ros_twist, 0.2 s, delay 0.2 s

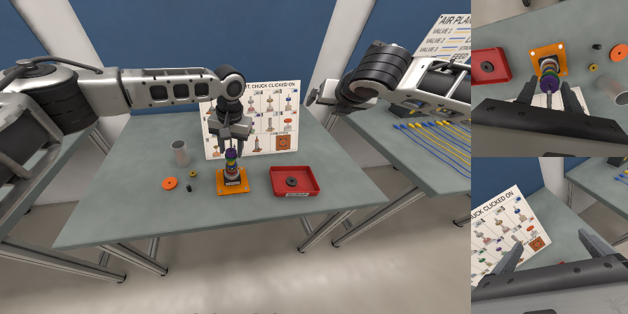R 547 -278 285, 73 -23 -65, -30 -95 0, 110. L 479 14 165, 0 0 -100, 32 95 0, 47. Base. Head 0 46. Camera 120 0 508, 70 0 -72, 0 -100 0

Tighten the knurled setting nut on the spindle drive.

right_twist: {linear: {x: 0.000, y: 0.000, z: 0.000}, angular: {x: 0.00, y: 0.00, z: 0.00}}
right_gripper: {position: 0.110}
left_twist: {linear: {x: 0.000, y: 0.000, z: 0.000}, angular: {x: 0.00, y: 0.00, z: 2.03}}
left_gripper: {position: 0.047}
cmd_vel: {linear: {x: 0.000, y: 0.000}, angular: {z: 0.00}}
head: {pan: 0.00, tilt: 0.00}
